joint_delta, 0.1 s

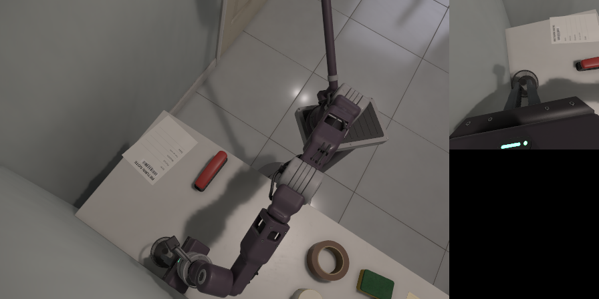R joints -41 62 6 58 -37 62 -76, 623 269 944, 34 -30 -89, -67 -74 0, 15. Camera 574 325 1844, -16 -33 -93, -98 20 9

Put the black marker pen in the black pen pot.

R499510497506497485509521
